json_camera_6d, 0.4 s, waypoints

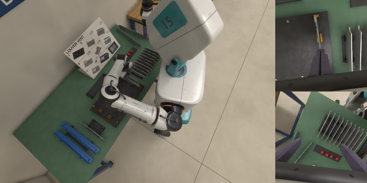R 74 -462 932, 7 38 92, -25 90 -36, 128. L -77 -98 990, 7 38 92, 54 -79 29, 2. Base. Camera 929, -7 -38 -92
{"right": {"position": [0.074, -0.462, 0.932], "rotation": [0.967, 0.200, -0.159, -0.245, 0.902, -0.356], "gripper": 0.128}, "left": {"position": [-0.077, -0.098, 0.990], "rotation": [-0.840, -0.475, 0.262, 0.538, -0.793, 0.287], "gripper": 0.002}, "base": [0.000, 0.000, 0.000]}

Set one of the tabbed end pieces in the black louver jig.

{"right": {"position": [0.074, -0.462, 0.932], "rotation": [0.967, 0.200, -0.159, -0.245, 0.902, -0.356], "gripper": 0.128}, "left": {"position": [-0.076, -0.091, 1.007], "rotation": [-0.840, -0.475, 0.262, 0.537, -0.793, 0.288], "gripper": 0.000}, "base": [0.000, 0.000, 0.000]}
